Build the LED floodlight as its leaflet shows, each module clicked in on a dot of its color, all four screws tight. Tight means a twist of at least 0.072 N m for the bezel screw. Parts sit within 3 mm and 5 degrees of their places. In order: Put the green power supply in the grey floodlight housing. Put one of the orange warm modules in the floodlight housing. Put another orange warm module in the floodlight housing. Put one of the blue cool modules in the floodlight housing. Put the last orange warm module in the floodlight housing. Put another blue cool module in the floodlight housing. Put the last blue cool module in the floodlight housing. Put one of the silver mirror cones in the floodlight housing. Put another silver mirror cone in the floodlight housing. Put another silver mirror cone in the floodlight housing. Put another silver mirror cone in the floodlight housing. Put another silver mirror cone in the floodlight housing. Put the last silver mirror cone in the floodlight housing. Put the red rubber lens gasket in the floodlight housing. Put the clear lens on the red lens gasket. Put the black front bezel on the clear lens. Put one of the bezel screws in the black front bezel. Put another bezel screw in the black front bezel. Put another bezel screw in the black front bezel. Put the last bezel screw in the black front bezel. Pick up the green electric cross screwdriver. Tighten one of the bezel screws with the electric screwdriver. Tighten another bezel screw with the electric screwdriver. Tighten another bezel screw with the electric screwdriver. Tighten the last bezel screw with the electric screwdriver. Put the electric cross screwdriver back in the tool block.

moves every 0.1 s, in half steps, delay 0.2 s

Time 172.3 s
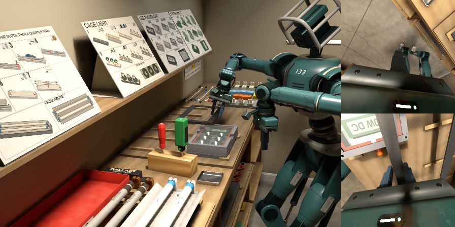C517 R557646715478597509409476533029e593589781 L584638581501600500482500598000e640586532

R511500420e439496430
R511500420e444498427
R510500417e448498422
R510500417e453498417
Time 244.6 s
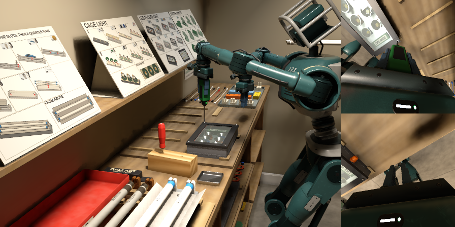C517 R596639732500600500564500577017e632584798 L540614706499600500457499590042e571567638

L500518500
L500518500
hold
hold
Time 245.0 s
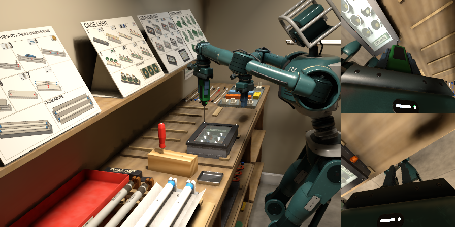C517 R596639732500600500564500577017e632584798 L540614706499600500457499590042e571567638

hold
L500518500
hold
hold
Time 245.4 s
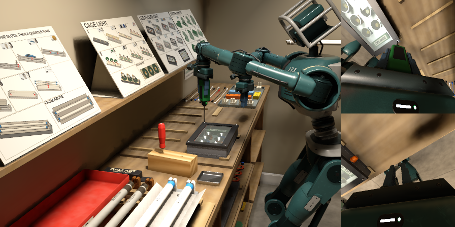C517 R595639732500600500564500577017e632584798 L540614706499600500457499590042e571567638

hold
L499518502
hold
hold
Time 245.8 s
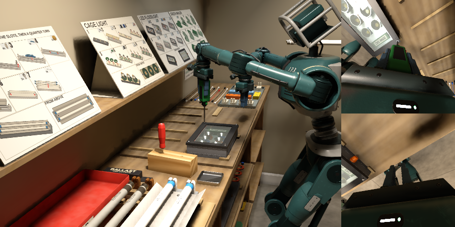C517 R595639732500600500564500577017e632584798 L540615706499600500457499590042e571567638

L500516500
hold
hold
hold
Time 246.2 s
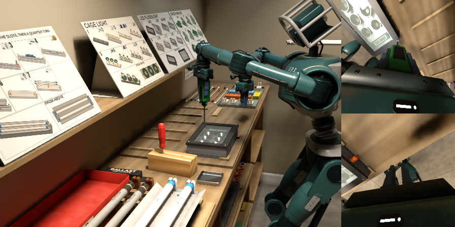C517 R595639732500600500564500577017e632584798 L540615706499600500456499590042e571567638

hold
hold
L499518502
L499514502498502499500
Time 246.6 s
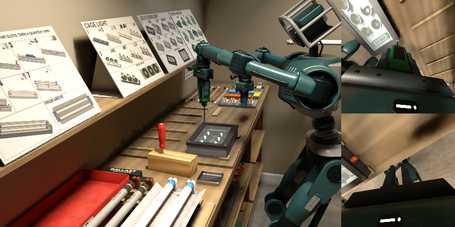C517 R595639732500600500564500577017e632584798 L540615706499600500455499589042e571567638

L502508501498496499500
L502502501500492500500
L500498500500490500500
L500492500
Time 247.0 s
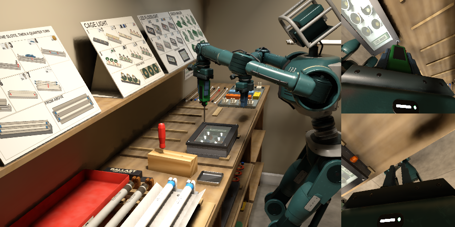C517 R595639732500600500564500577017e632584798 L540615706499600500453500588042e571567638

L500484500
L502474501500498500500
L502468499
L512462495
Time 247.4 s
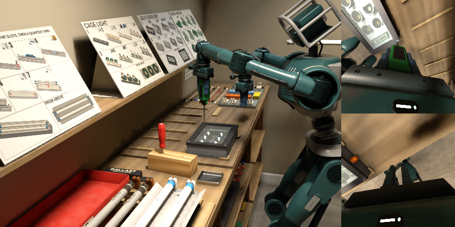C517 R595639732500600500564500577017e632584798 L540613706499600500450500587042e571566638

L526452491
L554456480500504500500
L586474471500508500500
L606492465500508500500
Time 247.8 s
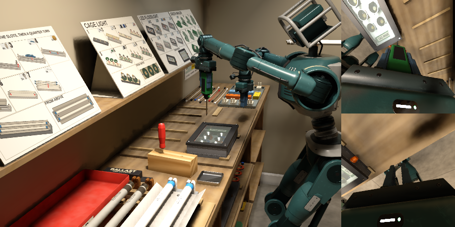C517 R595639732500600500564500577017e632584798 L544604704499600500450500586042e572562637

L611502462501508498500
L603512464501508498500
L586524469499506498500
L562530481499504498500
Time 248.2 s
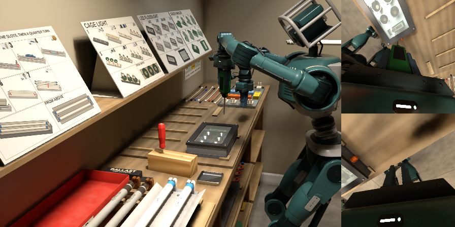C517 R595639732500600500564500577017e632584798 L566603697498600500455499589042e572556623

L534532491
L514524496
hold
hold
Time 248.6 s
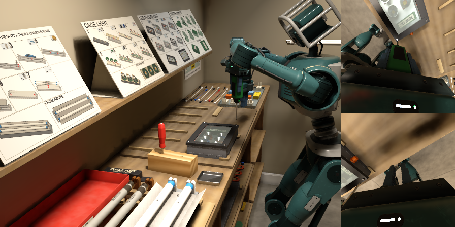C517 R595639732500600500564500576017e632584798 L577609693499600500457500591042e571557618

hold
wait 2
L496504499
L495510496
L497512497e499500496
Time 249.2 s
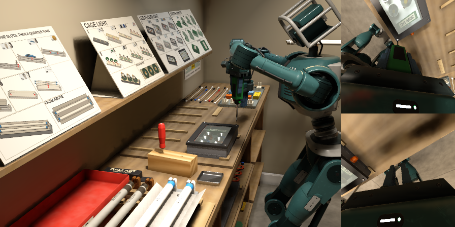C517 R595639732500600500564500577017e632584798 L578610693499600500457500590042e571557618

L501512498e501498498
L502514501
L500514500
L500514500
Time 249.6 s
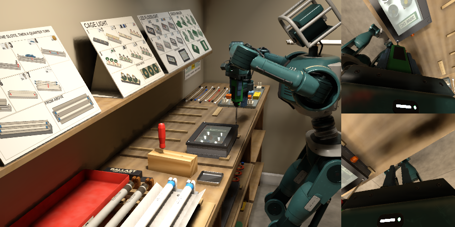C517 R595639732500600500564500577017e632584798 L577613692499600500457500590042e570558618

L500518500
L498520501
hold
hold
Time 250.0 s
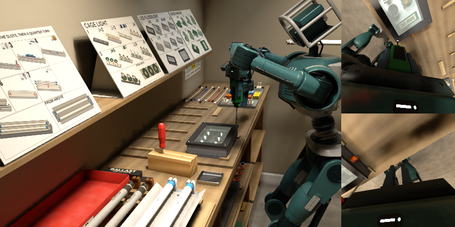C517 R595639732500600500564500577017e632584798 L577614692499600500457500590042e570558618

hold
L500518500
hold
hold
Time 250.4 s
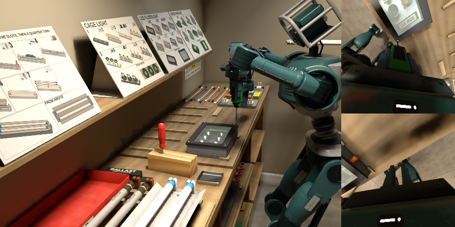C517 R596639732500600500564500577017e632584798 L577614692500600500457500590042e570558618

hold
L499514502
hold
hold
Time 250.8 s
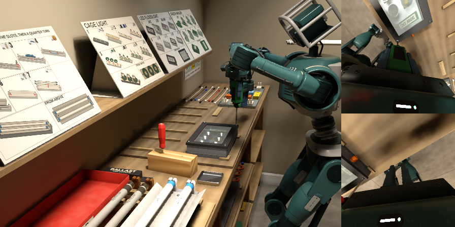C517 R595639732500600500564500577017e632584798 L577614692500600500457500590042e570558618

L500514500
hold
hold
hold
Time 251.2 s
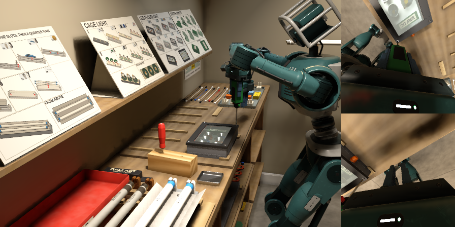C517 R595639732500600500564500577017e632584798 L577614692499600500457500590042e570558618

L498514501
hold
L500514500
L500514500
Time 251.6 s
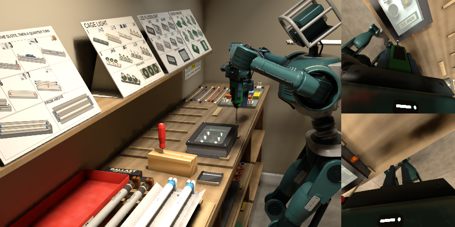C517 R595639732500600500564500577017e632584798 L577615692500600500457500590042e570559618

hold
hold
hold
hold
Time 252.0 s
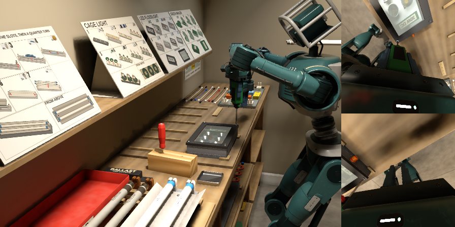C517 R595639732500600500564500577017e632584798 L577615692500600500457500590042e570559618

hold
hold
L499514502
hold
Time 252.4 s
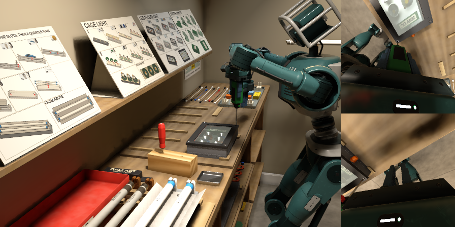C517 R595639732500600500564500577017e632584798 L577615692500600500456500590042e570559618

hold
hold
hold
L500508500502500501500
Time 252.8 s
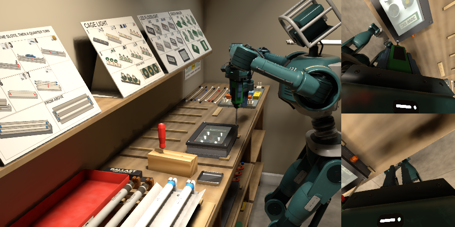C517 R595639732500600500564500577017e632584798 L577615692500600500455500589042e570559618

L500502500502494501500
L500496500502492501500
L500490500500492500500
L500484500
L502480501
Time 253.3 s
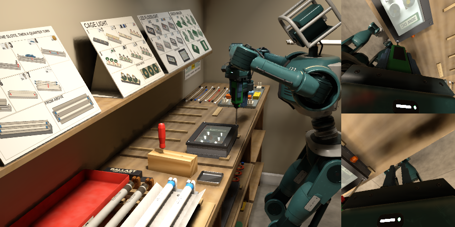C517 R595639732500600500564500577017e632584798 L577615692500600500452500588042e570558617

L499474496
L494470484
L485470458
L475472430500502500500
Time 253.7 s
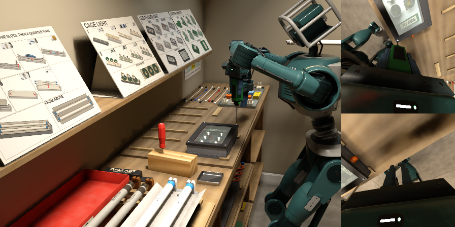C517 R595639732500600500564500577017e632584798 L577611692500600500450500587042e571556617

L467470407
L462468395500504500500
L461466391500504500500
L462466389498504499500
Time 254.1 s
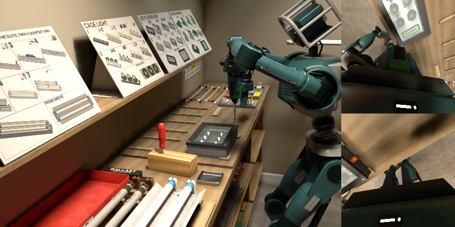C517 R595639732500600500564500577017e632584798 L572605678499600500451500587042e572556603

L460468388498504499500
L460476388500504500500
L464500396500504500500
L468524405498504499500
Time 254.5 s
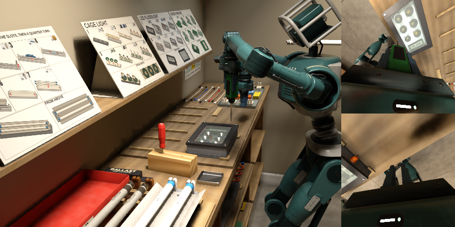C517 R595639732500600500564500577017e632584798 L563598654499600500454500589042e577559581

L473546423498504499500
L478556441
L486548463e517524470
L492532479e511512483
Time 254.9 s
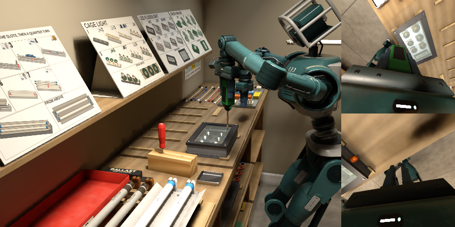C517 R595639732500600500564500577017e632584798 L556602633499600500457499590042e584567566

L497514491
hold
hold
hold
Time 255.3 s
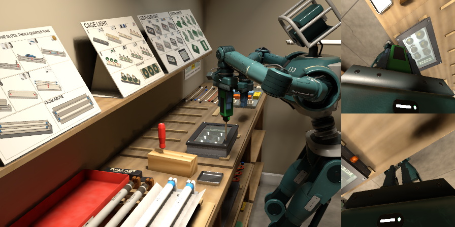C517 R595639732500600500564500576017e632584798 L554610627499600500457500590042e586571561

hold
L498504501
L496512501
L498514501
L498512501
L500512500
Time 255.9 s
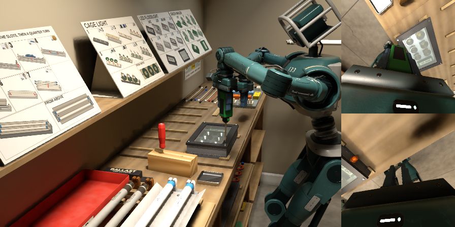C517 R595639732500600500564500577017e632584798 L554611627499600500457500590042e586571561

L500514500
L500514500
L500518500
L500520500
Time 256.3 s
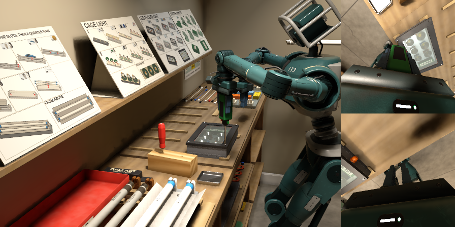C517 R595639732500600500564500577017e632584798 L553614627499600500457500590042e586572561

hold
hold
hold
hold
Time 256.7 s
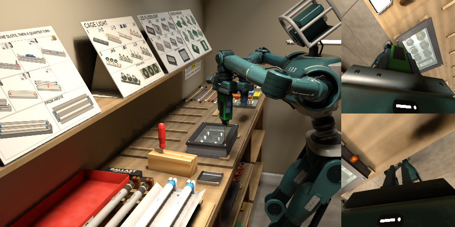C517 R596639732500600500564500577017e632584798 L554614627499600500457500590042e586572561

L498518499
L498516499
hold
L500516500
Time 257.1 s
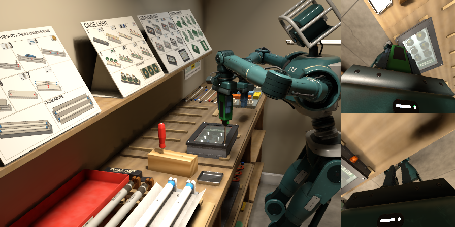C517 R596639732500600500564500577017e632584798 L553614627499600500457500590042e586572561

hold
hold
hold
hold
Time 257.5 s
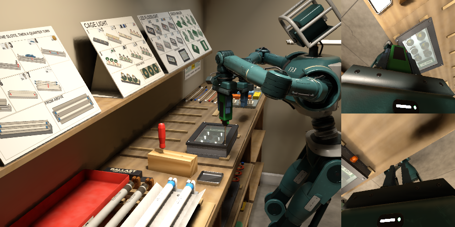C517 R595639732500600500564500577017e632584798 L553614627499600500457500590042e586573561

L500516500
hold
hold
hold
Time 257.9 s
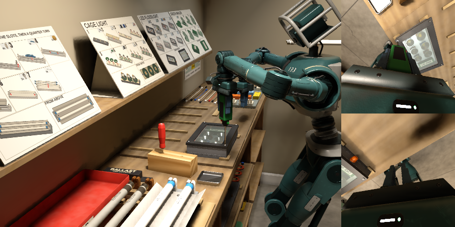C517 R595639732500600500564500577017e632584798 L553614627499600500457500590042e586573561

hold
hold
L498516499
hold
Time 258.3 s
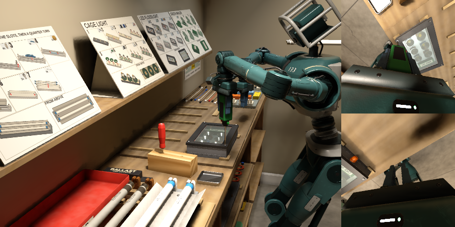C517 R595639732500600500564500577017e632584798 L553615627499600500457500590042e586573561

L500514500500502500500
hold
hold
hold
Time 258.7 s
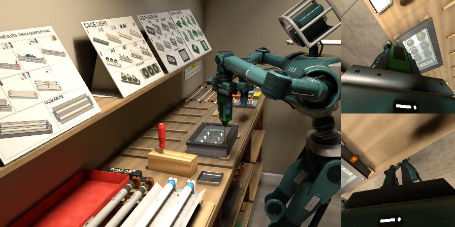C517 R595639732500600500564500577017e632584798 L553615627499600500456500590042e586573561

hold
hold
hold
L500516500
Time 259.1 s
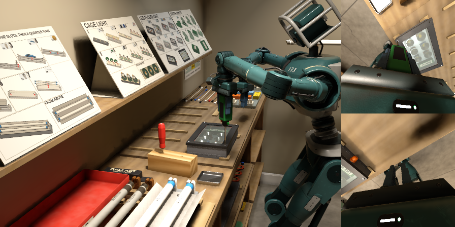C517 R595639732500600500564500577017e632584798 L553615627499600500455500590042e586573561

hold
hold
L500518500
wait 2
L500510500500498500500
L500502500500494500500
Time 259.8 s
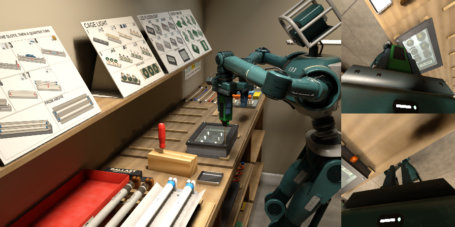C517 R596639732500600500564500577017e632584798 L553615627499600500455500590042e586573561

L501496498500490500500
L501492498500490500500
L500484500
L500478500
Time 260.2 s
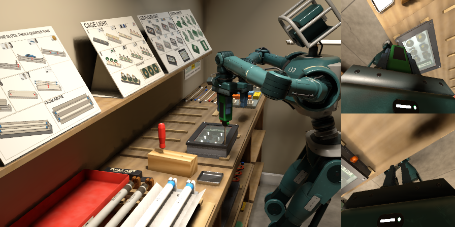C517 R595639732500600500564500577017e632584798 L553615627499600500451500587042e586573561

L500470500
L496464499
L478456491500506500500
L456456481500518500500
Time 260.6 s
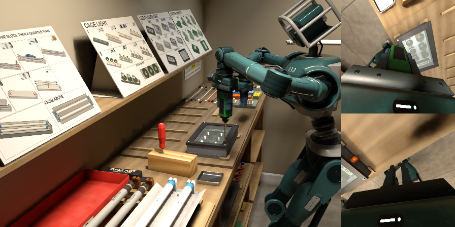C517 R595639732500600500564500577017e632584798 L553610627499600500450500586042e586571561

L434472470498540499500
L417490463498560499500e487500515
L402502457500568500500e482504520
L393508452500570500500e478506527
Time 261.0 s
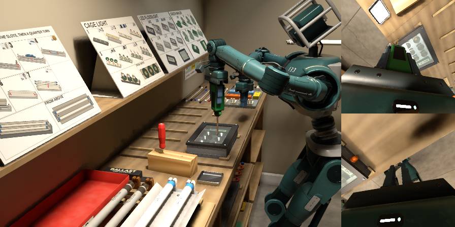C517 R595639732500600500564500577017e632584798 L542602622500600500470500595042e584569563

L393512452500572500500
L403514455500570500500
L420520462499556502500
L438528471499538502500
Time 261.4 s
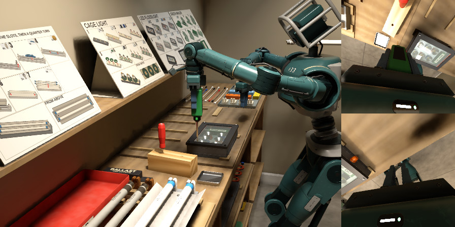C517 R595639732500600500564500577017e632584798 L520604612500600500522500598042e579570570

L459532482499522502500
L478532491
L490520497
hold
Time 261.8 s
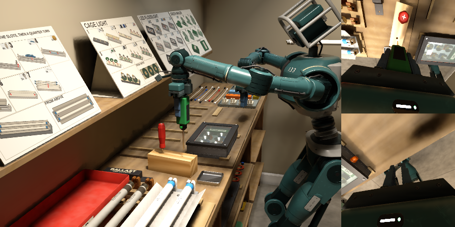C517 R595639732500600500564500577017e632584798 L508610606500600501546500589042e575573576

hold
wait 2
L498504501
L495512503
L497520503498502499500
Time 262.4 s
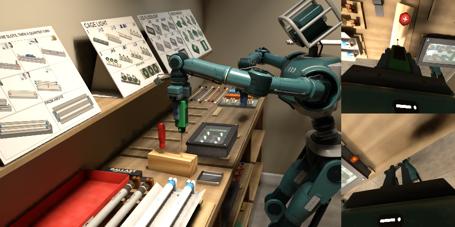C517 R595639732500600500564500577017e632584798 L507612606499600500546500589042e574574576

L499524502
L500526500500500500500
L501526498
L500536500
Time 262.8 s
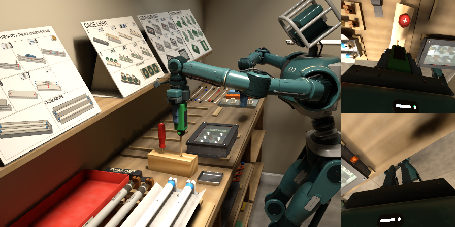C517 R595639732500600500564500577017e632584798 L506617607500600500546501589042e574576576

L500546500
L500544500
L500536500
L500526500
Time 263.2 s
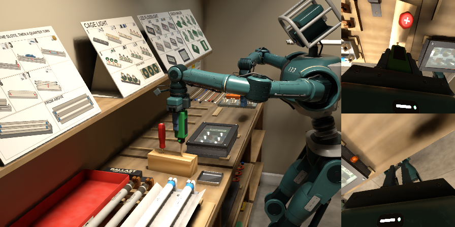C517 R595639732500600500564500577017e632584798 L506625607500600500546500589042e574579575

L500518500
L500508500
hold
hold
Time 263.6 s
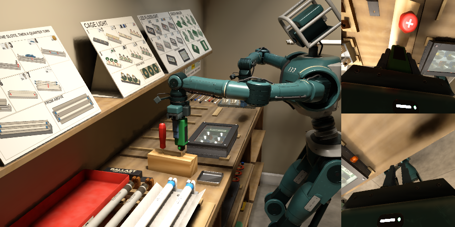C517 R595639732500600500564500577017e632584798 L506632607500600500546500589042e574582574

L500500500500500500522
hold
hold
hold
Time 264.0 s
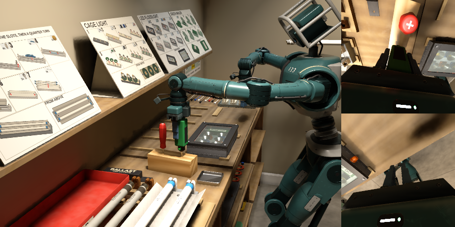C517 R595639732500600500564500577017e632584798 L506632607500600500546500589049e574582574

hold
hold
L500492500
L500478500
L500456500
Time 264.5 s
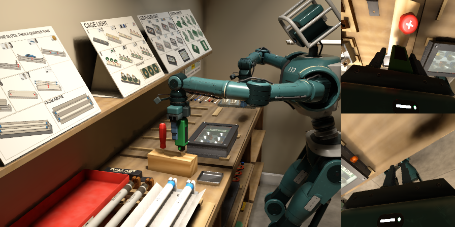C517 R595639732500600500564500577017e632584798 L506632607500600500546500589064e574582574

L500432500
L499420502
L499416502
L499428502
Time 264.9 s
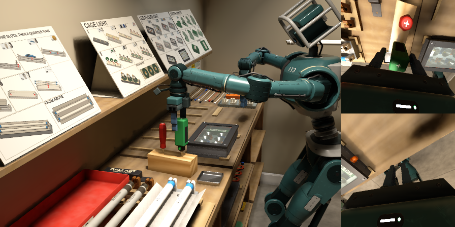C517 R595639732500600500564500577017e632584798 L506620607500600500546500589064e574579575

L500446500
L500470500
L498488499
L498498499
